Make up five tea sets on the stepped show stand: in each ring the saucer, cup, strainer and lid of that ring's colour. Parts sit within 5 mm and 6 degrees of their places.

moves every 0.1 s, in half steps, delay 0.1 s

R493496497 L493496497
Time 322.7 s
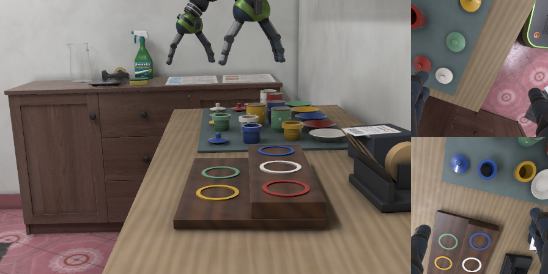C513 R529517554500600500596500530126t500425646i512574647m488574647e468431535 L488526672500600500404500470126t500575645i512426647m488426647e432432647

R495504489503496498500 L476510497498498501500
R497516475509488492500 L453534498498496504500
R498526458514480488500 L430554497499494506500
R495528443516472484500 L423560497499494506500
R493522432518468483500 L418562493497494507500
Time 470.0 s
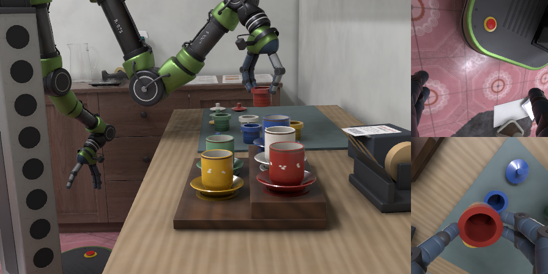C513 R537537566500600501433499575050t500467645i512533646m488534647e463538594 L374652719485595474445470422126t500575645i512426647m488426647e362544694

R491474370500524500500
R491474370498524501500
R491474370498524501500
R494474371497524499500
R494476371499526498500
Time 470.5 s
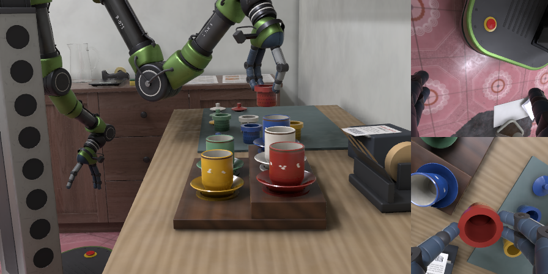C513 R536532539500600501447499585050t500467645i512533646m488534647e470532581 L374652719485595474445470422126t500575645i512426647m488426647e362544694

R492476372499526498500
R492474372499524498500
R492474372497524499500
R492474372497524499500
R492474372497526499500
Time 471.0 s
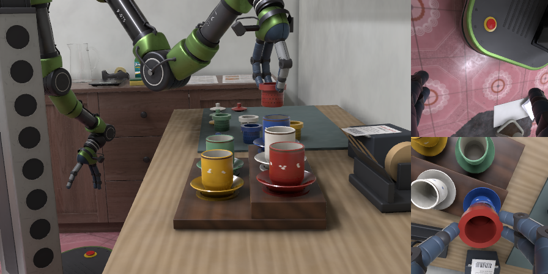C513 R536527510500600501465499594049t500467645i512532646m488534647e476523565 L374652719485595474445470422126t500575645i512426647m488426647e362544694

R492474372499526498500
R492476372500526500500
R493480369498524501500
R493484369497524499500
R494496374497524499500
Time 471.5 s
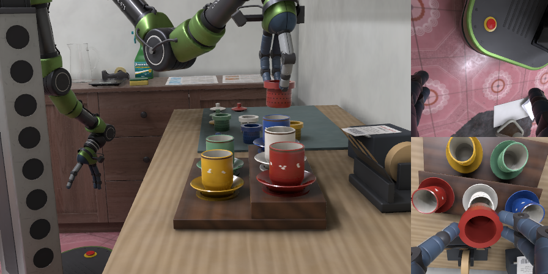C513 R535522478499600501486499599049t500467645i512532646m488534647e480509549 L374652719485595474445470422126t500575645i512426647m488426647e362544694

R494510381497524499500
R494528402497520499500
R495542433
R497542463498506497500
R497526485
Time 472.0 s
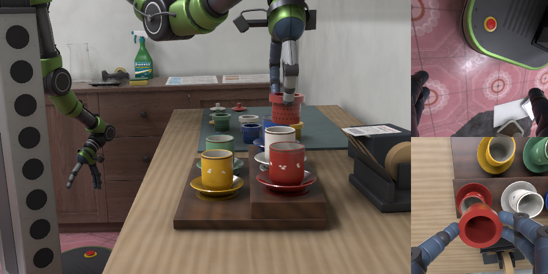C513 R534526454499600501502499600049t500467645i512532646m488534647e482491536 L374652719485595474445470422126t500575645i512426647m488426647e362544694

R499510496499502498500
hold
hold
hold
R497510502497500499500
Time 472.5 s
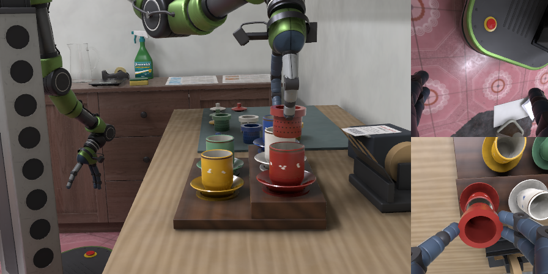C513 R534530452500600501503499600049t500467645i512532646m488534647e482490535 L374652719485595474445470422126t500575645i512426647m488426647e362544694

R495526503
R495544503
R497554502
R497552502
R497542499
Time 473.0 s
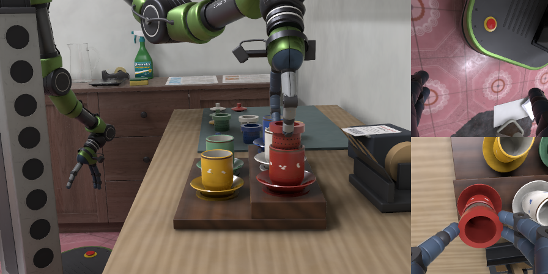C513 R534538452500600500503500600049t500467645i512532646m488534647e481494537 L374652719485595474445470422126t500575645i512426647m488426647e362544694

R497528499
R497516499
hold
R498502501
hold
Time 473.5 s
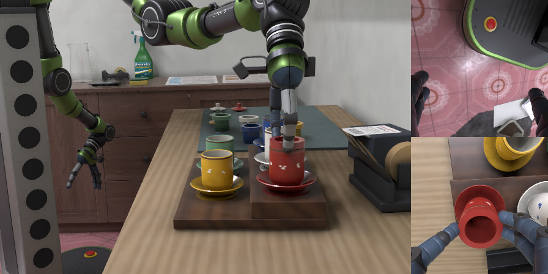C513 R534543452500600500503500600049t500467645i512532646m488534647e480495537 L374652719485595474445470422126t500575645i512426647m488426647e362544694

hold
Rt500509498i500494499m500491498
Rt500503500i500498500m500497500
Rt500499500i500501500m500501500
Rt500498500i500502500m500502500
Rt500497500i500503500m500503500
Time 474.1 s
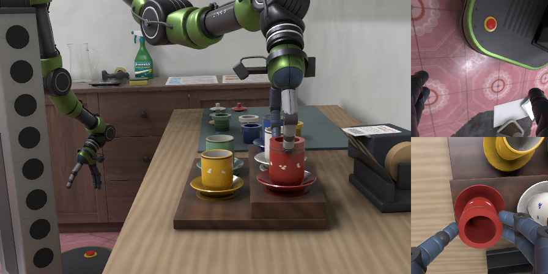C513 R534543452500600500503500600051t500466645i512532646m488534646e480495537 L374652719485595474445470422126t500575645i512426647m488426647e362544694

Rt500496500i500504500m500504500
Rt500490500i500511500m500509500
hold
hold
Ri500503500
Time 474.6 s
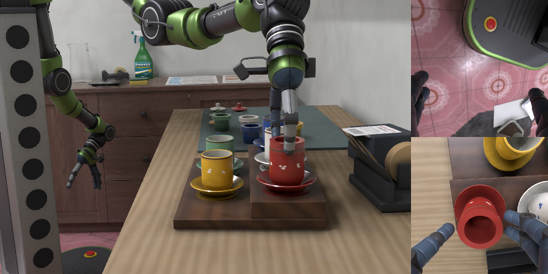C513 R534543452500600500503500600066t500458645i512540646m488541647e480495537 L374652719485595474445470422126t500575645i512426647m488426647e362544694

R497494502
R496478508
R496458519500498500500
R497446546501494502500
R496446573501488502500
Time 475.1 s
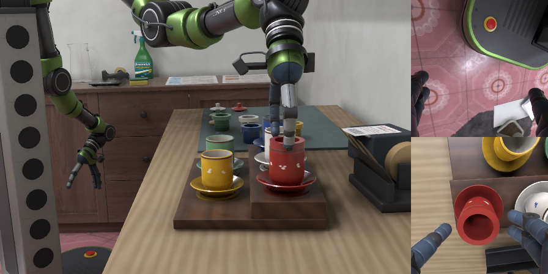C513 R534540453500600499503501600074t500454645i512544646m488544646e480496538 L374652719485595474445470422126t500575645i512426647m488426647e362544694

R496458600501484502500
R495472617500482500500
R495488627501482502500
R494498630503482501500
R494504630503482501500
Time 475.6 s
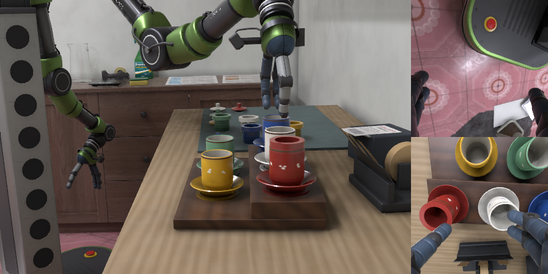C513 R533532474500600499492501600074t500454645i512544646m488545646e478512550 L374652719485595474445470422126t500575645i512426647m488426647e362544694

R494508630503482501500
R494510630503480501500
R496510629501480502500
R496510629501480502500
R496510629503482501500
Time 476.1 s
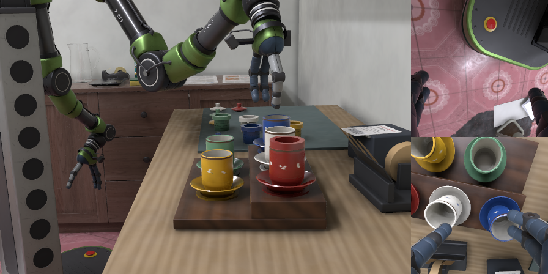C513 R532533500500600499479501598074t500454645i512544646m488545646e473526566 L374652719485595474445470422126t500575645i512426647m488426647e362544694

R494510630503482501500
R494510630503482501500
R494510630501482502500
R496510629501482502500
R495512627503480501500
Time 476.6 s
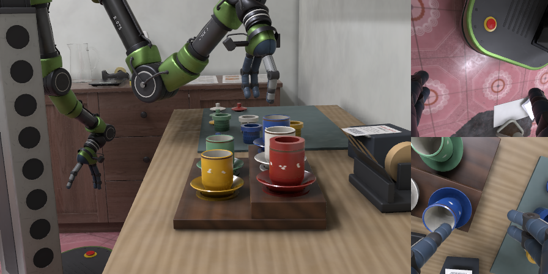C513 R532536532500600499464501593074t500454645i512544646m488545646e466534581 L374652719485595474445470422126t500575645i512426647m488426647e362544694

R495514627503480501500
R494520625502482499500
R495528624502482499500
R494540615502484499500
R496548600501486502500
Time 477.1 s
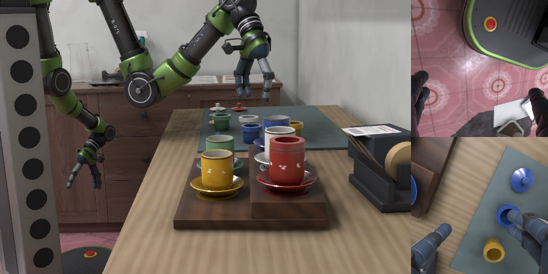C513 R531540560500600499451501587074t500454645i512544646m488545646e458539594 L374652719485595474445470422126t500575645i512426647m488426647e362544694

R496556573501488502500
R497556546
R496540522
hold
R498504501
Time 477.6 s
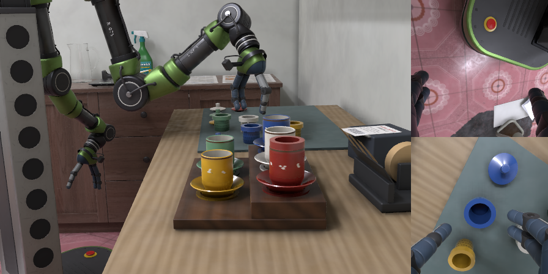C513 R530552576499600499444500583074t500454645i512544646m488545646e449542600 L374652719485595474445470422126t500575645i512426647m488426647e362544694

hold
hold
R499520498501500497500
R499542496
R499552496
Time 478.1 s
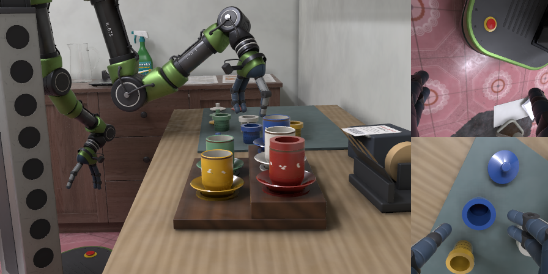C513 R530554576500600500444500583074t500454645i512544646m488545646e448542600 L374652719485595474445470422126t500575645i512426647m488426647e362544694

R499548498
R500534500
R498524501
R497512499
hold
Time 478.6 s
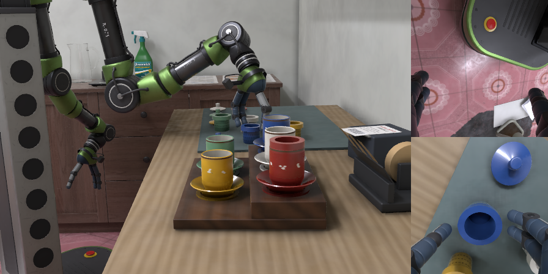C513 R531563576500600500444500583074t500454645i512544646m488545646e443543600 L374652719485595474445470422126t500575645i512426647m488426647e362544694

hold
hold
Rt500505500i500495500m500496500
Rt500513500i500488500m500488500
Ri500488500m500488500
Rt500503500i500498500m500498500
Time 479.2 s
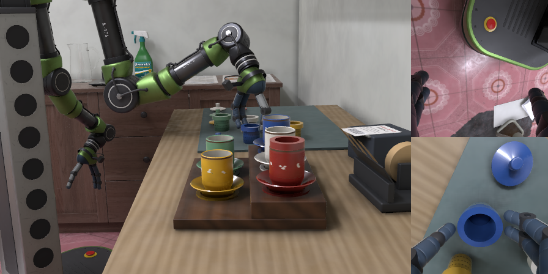C513 R531564576500600500444500583059t500462645i512537646m488538647e443543600 L374652719485595474445470422126t500575645i512426647m488426647e362544694

Rt500504500i500497500m500498500
Rt500508499i500494499m500494499
Rt500514497i500489498m500489498
hold
R499496498t500513497i500488498m500490498
R499480488500502500500
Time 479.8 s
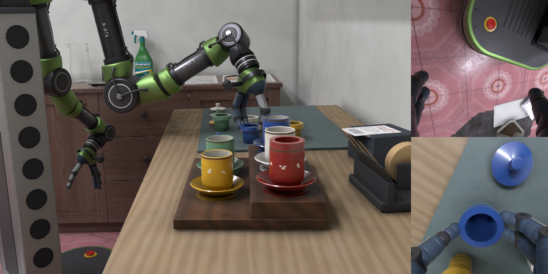C513 R531564576500600500444500583050t500467645i512534646m488534646e443543600 L374652719485595474445470422126t500575645i512426647m488426647e362544694

R500462476500504500500
R504444453500508500500
R506436435500512500500
R509430414500516500500
R508430402500518500500
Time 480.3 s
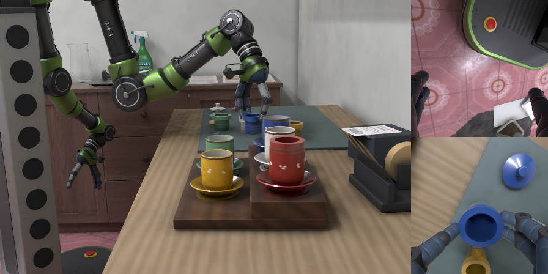C513 R532555569500600500448500585050t500467645i512534646m488534646e449542598 L374652719485595474445470422126t500575645i512426647m488426647e362544694

R511430396500520500500
R511432393500520500500
R511434393500520500500
R509436392500522500500
R509436389498522501500
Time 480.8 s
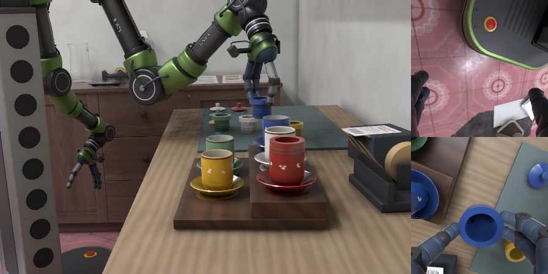C513 R535541546500600501461499592050t500467645i512534646m488534646e464537588 L374652719485595474445470422126t500575645i512426647m488426647e362544694

R509440389498522501500
R510446391498520501500
R509456397499520498500
R506478413499516498500
R504498434499512498500
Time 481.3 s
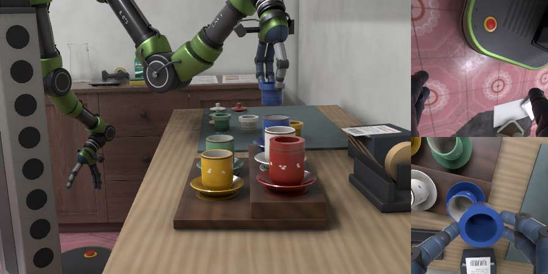C513 R538528519500600501478499598050t500467645i512534646m488534646e476526573 L374652719485595474445470422126t500575645i512426647m488426647e362544694

R501508463
R499504484
hold
hold
hold
R498498501500502500500
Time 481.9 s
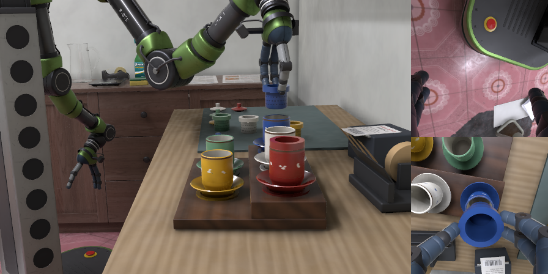C513 R538529513500600501481500598050t500467645i512534646m488534646e478524569 L374652719485595474445470422126t500575645i512426647m488426647e362544694

hold
R498508501
R497524499497500499500
R497542499
R497554499
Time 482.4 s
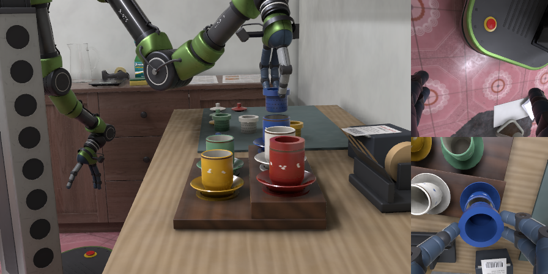C513 R539532513500600500482500598050t500467645i512534646m488534646e477524569 L374652719485595474445470422126t500575645i512426647m488426647e362544694

R497554499
R497548499
R497536499
R497522499
R497512499
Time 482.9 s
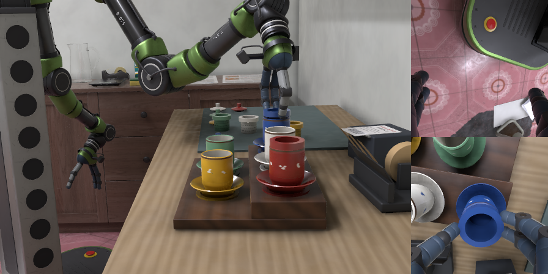C513 R539543512500600499482500598050t500467645i512534646m488534646e473528572 L374652719485595474445470422126t500575645i512426647m488426647e362544694

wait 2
Rt500509499i500491499m500492499
Rt500503500i500497500m500497500
Rt500499500i500501500m500501500
Rt500498500i500502500m500502500
Rt500497500i500503500m500503500
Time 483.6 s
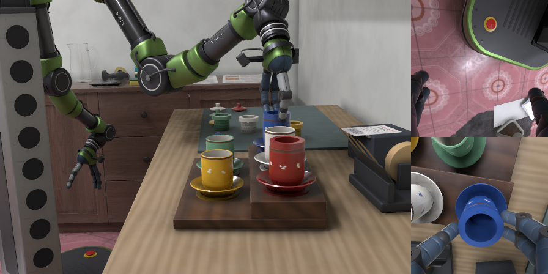C513 R539543512500600500482501598052t500466645i512535646m488534646e473528573 L374652719485595474445470422126t500575645i512426647m488426647e362544694

Rt500496500i500504500m500504500
Rt500490500i500510500m500510500
Ri500507500m500508500
hold
Rt500497500
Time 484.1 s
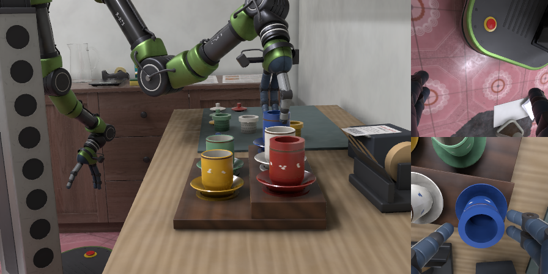C513 R539544512500600499482501598071t500456645i512544646m488544646e472528573 L374652719485595474445470422126t500575645i512426647m488426647e362544694

R497494502
R496478508
R492458520500498500500
R486450546500494500500
R479454575500490500500
R472472601503486501500
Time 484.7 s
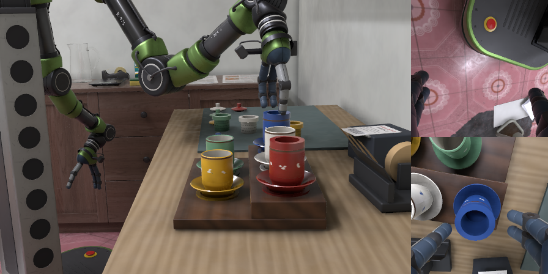C513 R538538516500600499481501598073t500454645i512544646m488545646e473528573 L374652719485595474445470422126t500575645i512426647m488426647e362544694

R468488616503484501500
R465504623503482501500
R464514624501482502500
R465522623501484502500
R465524623501484502500
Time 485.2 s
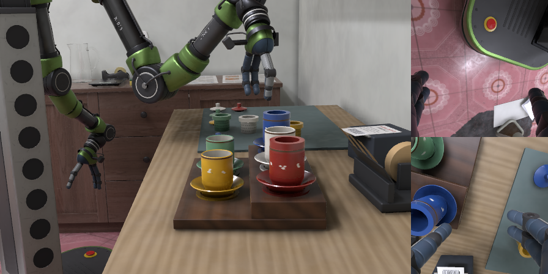C513 R532536538500600500470501596073t500454645i512544646m488545646e465535585 L374652719485595474445470422126t500575645i512426647m488426647e362544694

R467526625503484501500
R467526625503482501500
R465526623503482501500
R467526622500484500500
R467526622500484500500
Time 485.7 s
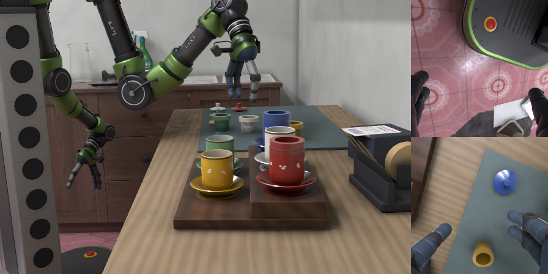C513 R524542568500600500457500590073t500454645i512544646m488545646e452541597 L374652719485595474445470422126t500575645i512426647m488426647e362544694

R467526622503484501500
R465524623503484501500
R466524620503484501500
R468524616503484501500
R469524611503484501500
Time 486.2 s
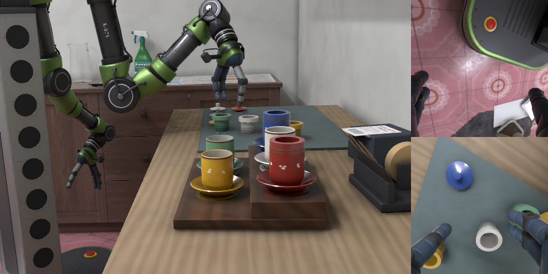C513 R517548596500600499446501584073t500454645i512544646m488545646e439544603 L374652719485595474445470422126t500575645i512426647m488426647e362544694

R473520596503486501500
R480516577502490499500
R487510545500494500500
R495504521
hold
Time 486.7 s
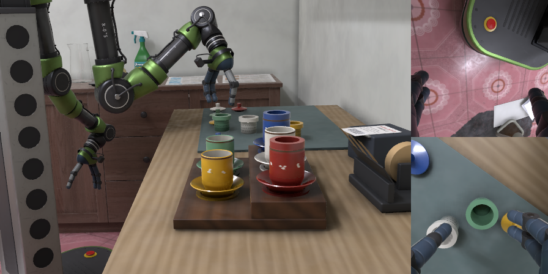C513 R511552616500600499439501579073t500454645i512544646m488545646e434544604 L374652720485595474445470422126t500575645i512426647m488426647e362544694

R500500500503500501500
hold
hold
R499522498
R499542496
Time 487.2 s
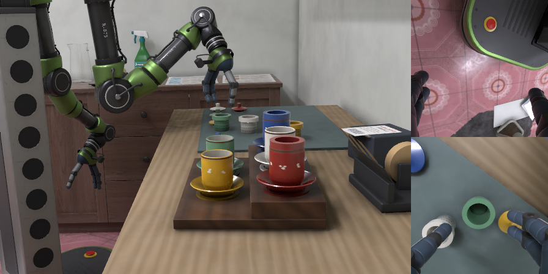C513 R511552616500600500438500579073t500454645i512544646m488545646e434544604 L374652720485595474445470422126t500575645i512426647m488426647e362544694

R499552496
R498548497
R499536498
R500524500
R499512498
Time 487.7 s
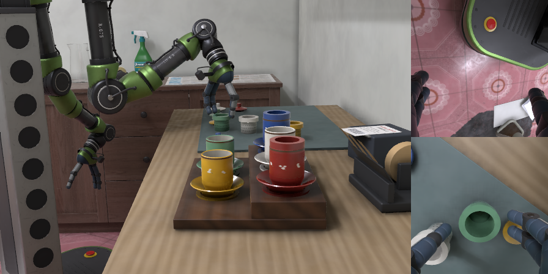C513 R512562616500600500438500579073t500454645i512544646m488545646e429544602 L374652719485595474445470422126t500575645i512426647m488426647e362544694

hold
R499500498
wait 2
Rt500509500i500491500m500491500
Rt500513500i500488500m500487500
Rt500512500i500488500m500488500
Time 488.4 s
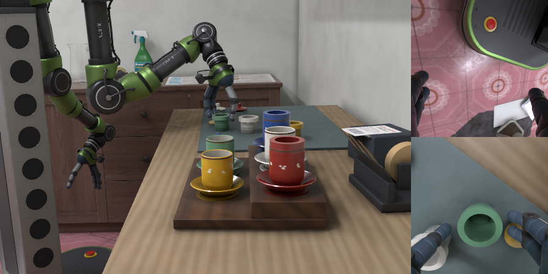C513 R512564616500600500438500579073t500454645i512544646m488544646e428544602 L374652720485595474445470422126t500575645i512426647m488426647e362544694

Rt500502500i500498500m500498500
Rt500505499i500496500m500496500
Rt500511498i500493499m500493499
Rt500513498i500491499m500491499
Rt500513497i500489498m500489498
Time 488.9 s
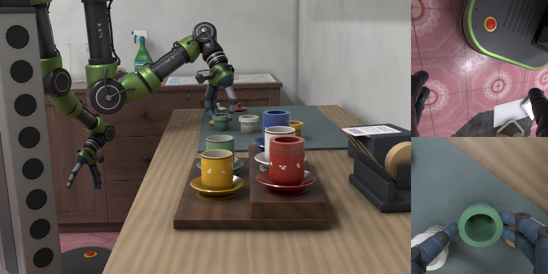C513 R512564616500600500438500579051t500466645i512534646m488534646e428544602 L374652720485595474445470422126t500575645i512426647m488426647e362544694

R497492492m500488498
R496476481500504500500
R497462456500508500500t500512498
R496456430500512500500
R494456407500516500500
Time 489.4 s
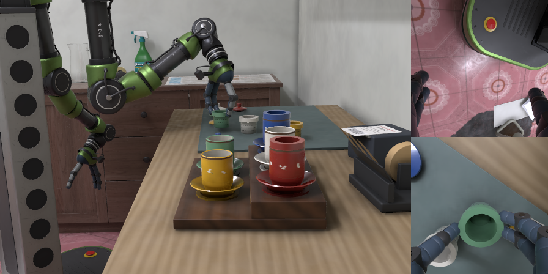C513 R512559611500600501441500580050t500467645i512533646m488534646e429544602 L374652720485595474445470422126t500575645i512426647m488426647e362544694

R493460391499518498500
R493464384499520498500
R492468379497520499500
R493470376498522501500
R495470375498522501500
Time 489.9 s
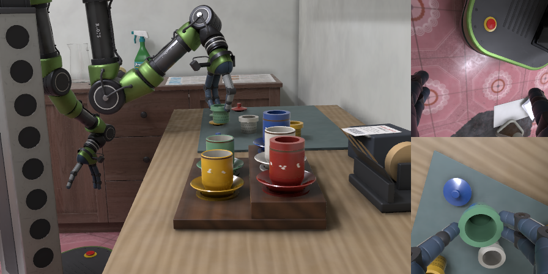C513 R510551587500600501453499588050t500467645i512533646m488534646e431544602 L374652719485595474445470422126t500575645i512426647m488426647e362544694

R494472374498522501500
R492472375497520499500
R492472375497520499500
R493472376497522499500
R493472376498522501500
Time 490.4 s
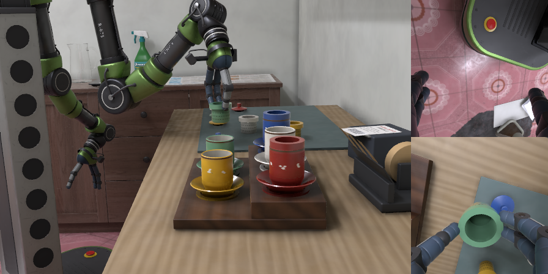C513 R510545559500600501468499595050t500467645i512533646m488534646e440544599 L374652719485595474445470422126t500575645i512426647m488426647e362544694

R493472376498522501500
R492472375498522501500
R492472375497522499500
R492474375499520498500
R493474376499520498500
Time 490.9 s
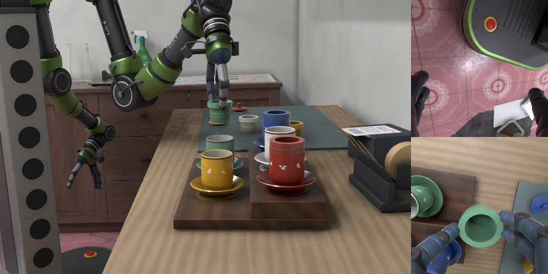C513 R508539531500600500484499599050t500467645i512533646m488534646e451540587 L374652719485595474445470422126t500575645i512426647m488426647e362544694

R491476378499522498500
R492480382497522499500
R494488395498518501500
R495498414498514501500
R494502441497510499500
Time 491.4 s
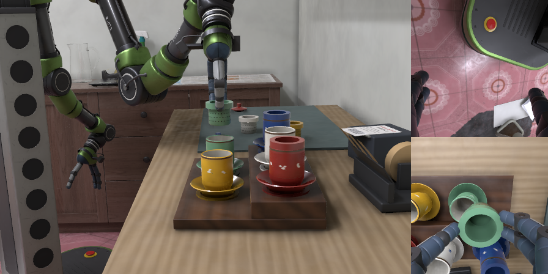C513 R508536506500600501500499600050t500467645i512533646m488534646e460534572 L374652719485595474445470422126t500575645i512426647m488426647e362544694

R494502470
R496500491499502498500
hold
hold
R499516498
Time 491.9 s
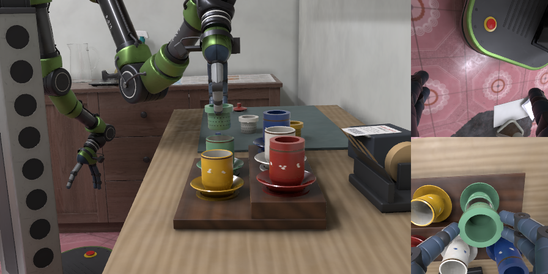C513 R507536500500600500503500600050t500467645i512533646m488534646e461532568 L374652719485595474445470422126t500575645i512426647m488426647e362544694

R499534498498500501500
R497550499
R498556501
R498552501
R498544501
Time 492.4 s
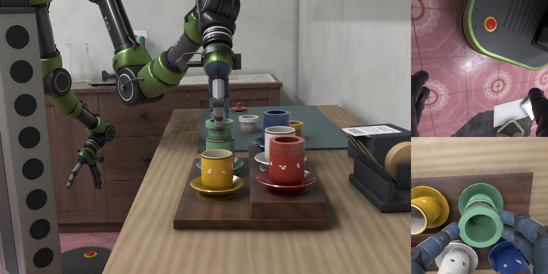C513 R507544499500600500503500600050t500467645i512533646m488534646e458534571 L374652719485595474445470422126t500575645i512426647m488426647e362544694

R497528499
R496516501
hold
R498502501
hold
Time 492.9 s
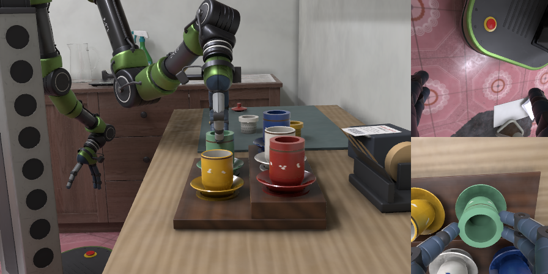C513 R507551500500600499503501600050t500467645i512533646m488534646e456536573 L374652719485595474445470422126t500575645i512426647m488426647e362544694

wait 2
Rt500506499i500495499m500494499
Rt500501500i500500501m500500501
Rt500499500i500502500m500502500
Rt500498500i500503500m500503500
Rt500496500i500504500m500504500
Rt500492500i500507500m500507500
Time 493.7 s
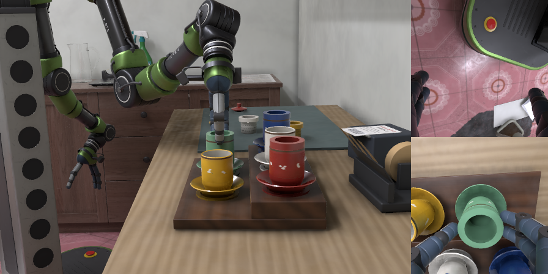C513 R507551500500600500503500600055t500464645i512535646m488536647e456536573 L374652719485595474445470422126t500575645i512426647m488426647e362544694

Rt500490500i500509500m500508500
Rt500493500
hold
Rm500502500
R498488504
R500468510500498500500
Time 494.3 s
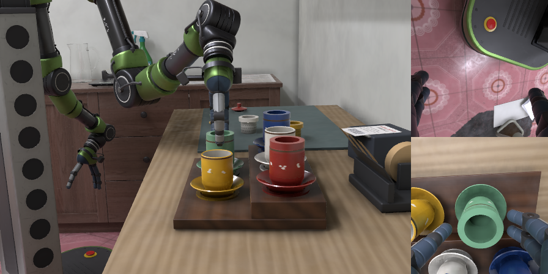C513 R507551500500600499503501600073t500454645i512544646m488544647e456536573 L374652719485595474445470422126t500575645i512426647m488426647e362544694

R504452531500492500500
R512446560502484499500
R518456590502476499500
R522472611502470499500
R526488623500468500500
